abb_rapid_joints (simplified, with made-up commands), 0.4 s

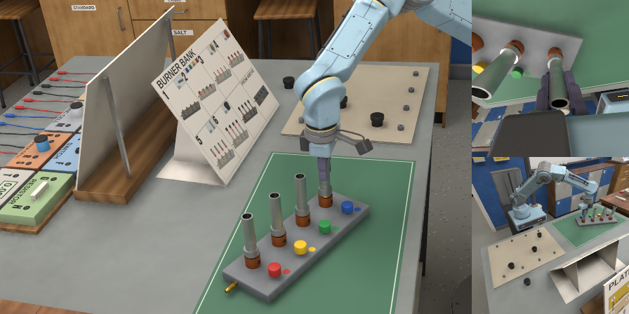R joints -20 50 42 79 -56 75 48, 502 407 111, 0 0 -100, -4 -100 0, 20. Torso joints 517. Base. Camera 257 1522 860, 31 -80 -52, -95 -30 -11
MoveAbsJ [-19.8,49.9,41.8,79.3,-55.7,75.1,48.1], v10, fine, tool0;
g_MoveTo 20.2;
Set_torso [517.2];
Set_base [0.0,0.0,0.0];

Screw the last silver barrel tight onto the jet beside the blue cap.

MoveAbsJ [-21.3,49.0,38.2,78.9,-52.4,74.0,63.9], v40, fine, tool0;
g_MoveTo 11.6;
